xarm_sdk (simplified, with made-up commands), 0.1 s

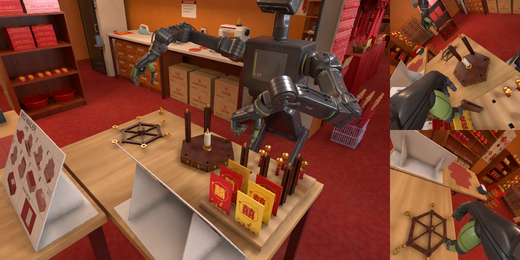R 522 -399 244, 1 1 -100, 86 -51 0, 52, tips 15 13 124, 24 81 126, 6 80 125, -10 40 66, -21 39 59. L 540 168 192, 0 -1 -100, 1 100 -1, 24, tips 15 -20 125, 15 -74 125, 6 -43 74, -10 -40 66, -21 -39 59. Base. Camera 1169 531 626, -63 -59 -50, -68 73 0
right.set_servo_cartesian([522.4, -399.1, 244.1, 179.8, -0.6, 59.5])
right.set_gripper_position(462)
right.move_thumb(15.0, 13.3, 124.2)
right.move_index(23.7, 80.7, 125.5)
right.move_middle(6.3, 80.3, 125.3)
right.move_ring(-9.8, 40.3, 66.0)
right.move_little(-21.4, 39.3, 59.2)
left.set_servo_cartesian([539.6, 168.2, 192.0, -179.5, 0.0, 179.2])
left.set_gripper_position(212)
left.move_thumb(14.8, -19.9, 124.7)
left.move_index(14.9, -74.2, 125.3)
left.move_middle(6.3, -43.4, 74.0)
left.move_ring(-10.2, -40.4, 65.7)
left.move_little(-21.5, -38.7, 59.5)
base.move(0.0, 0.0, 0.0)

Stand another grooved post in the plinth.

right.set_servo_cartesian([522.7, -399.4, 243.8, 179.8, -0.6, 59.5])
right.move_thumb(15.2, 13.3, 124.2)
right.move_middle(6.1, 80.7, 125.2)
right.move_ring(-9.9, 40.3, 66.0)
right.move_little(-21.1, 39.1, 59.3)
left.set_servo_cartesian([540.2, 175.5, 161.0, -179.8, -0.1, 179.4])
left.move_index(14.9, -74.7, 125.4)
left.move_ring(-10.2, -40.4, 65.9)
left.move_little(-21.2, -38.8, 60.0)
